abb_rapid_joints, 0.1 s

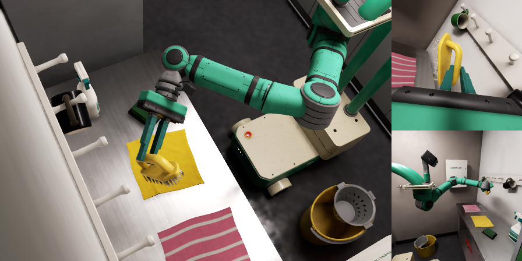R joints -46 112 92 100 -39 -97 46, 813 167 1302, 66 70 -29, 70 -43 56, 20. Camera 985 540 2337, -28 -34 -90, -88 46 10
MoveAbsJ [-45.7,112.4,92.2,99.9,-39.4,-97.1,45.9], vmax, fine, tool0;
g_MoveTo 20.3;

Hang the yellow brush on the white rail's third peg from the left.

MoveAbsJ [-50.1,111.1,85.8,100.7,-36.7,-94.1,61.4], vmax, fine, tool0;
g_MoveTo 0.6;
